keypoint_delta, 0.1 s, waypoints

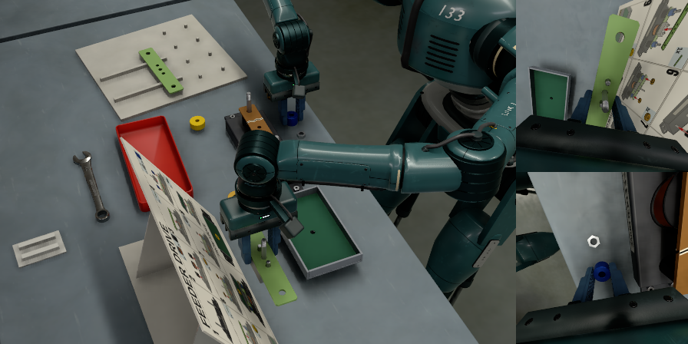R 52 1111 1336, 1 100 0, -93 1 -37, 27. L -16 971 830, 0 100 1, -93 0 -38, 36. Base. Camera 1128, -1 69 72, 100 2 0

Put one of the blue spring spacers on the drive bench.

R500502500514500506486500495 L500499501509499504492499496 B500500500
